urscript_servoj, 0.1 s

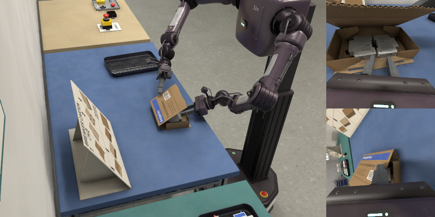R joints 58 57 -95 99 -14 3 -47, 508 -104 86, 39 68 -63, -6 -66 -75, 0. L joints 42 27 -124 94 61 -42 -127, 422 3 16, 83 -34 -44, -37 -93 0, 30. Torso joints 855. Base. Camera 999 1229 1029, -29 -75 -59, -94 33 4
servoj([1.0041, 1.0011, -1.6565, 1.7362, -0.2458, 0.0517, -0.8233]) # right
rq_move(255) # right
servoj([0.7391, 0.4681, -2.1577, 1.6328, 1.0581, -0.7247, -2.2156]) # left
rq_move(186) # left
set_torso([0.855])
set_base([0.000, 0.000, 0.0000])

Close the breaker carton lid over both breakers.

servoj([1.0174, 0.9638, -1.6314, 1.6097, -0.2671, 0.2409, -0.8046]) # right
servoj([0.7388, 0.4733, -2.1525, 1.6275, 1.0123, -0.7359, -2.1887]) # left
set_base([0.000, 0.000, -0.0004])
